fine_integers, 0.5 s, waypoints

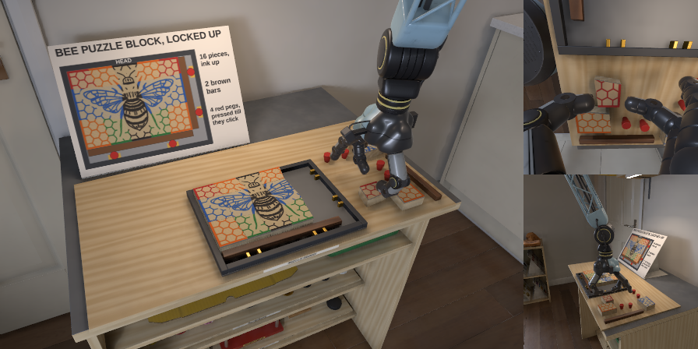R 589 -256 61, 4 0 -100, 94 -35 3, 40, tips 0 -34 158, 30 104 172, 0 30 161, -30 105 171. Camera 263 371 591, 57 -54 -62, -68 -74 1
58871,-25600,6088,25647,17764,443,4008,0,-3387,15845,3034,10371,17166,0,2951,16071,-3034,10470,17095

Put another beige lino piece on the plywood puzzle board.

63739,-15143,6968,30380,9900,632,4875,0,-3719,15899,3034,12410,15766,0,3470,15976,-3034,12380,15750
